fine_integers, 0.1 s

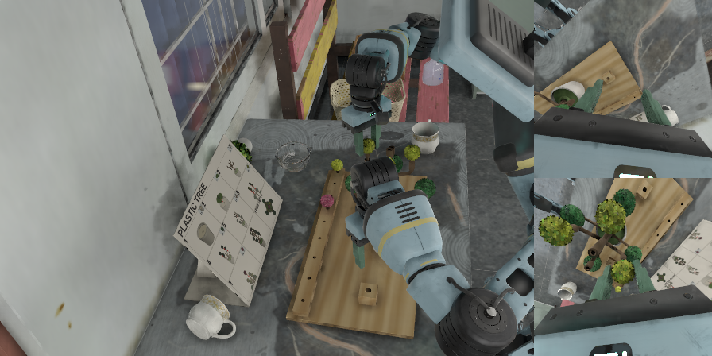R 472 13 362, 0 0 -100, 71 71 0, 36. L 420 300 301, 1 0 -100, 71 71 1, 68. Base. Camera 315 1057 1164, 30 -71 -63, -95 -27 -14
47205,1276,36211,11996,29027,77,3635,41950,30035,30145,11978,28966,96,6813,0,0,0

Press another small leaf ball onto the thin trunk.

47205,1176,35290,11997,29040,65,2531,41951,30029,30139,11981,28967,96,6813,2,2,0
